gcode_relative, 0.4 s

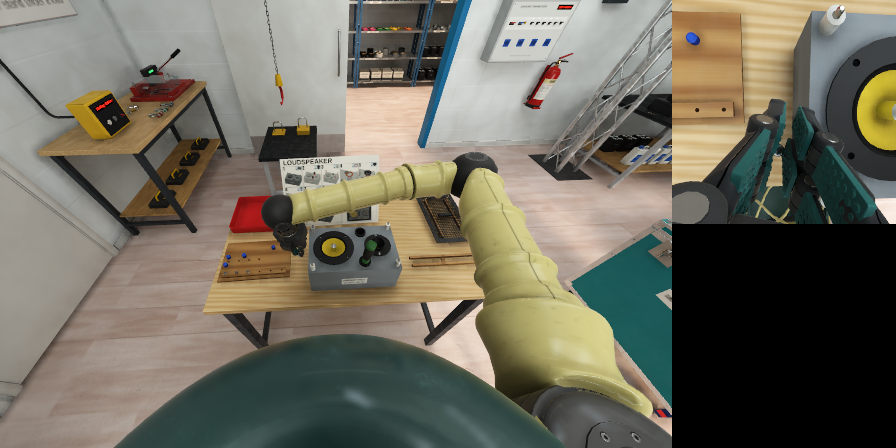R 577 76 171, 25 -7 -97, -29 -96 0, 10. Base. Head -5 48. Camera 129 -7 776, 67 -6 -74, -9 -100 0

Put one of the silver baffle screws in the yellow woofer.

G91 G1 X-10.1 Y-63.8 Z15.3 A0.0 B-0.1 C-6.2 S0.0
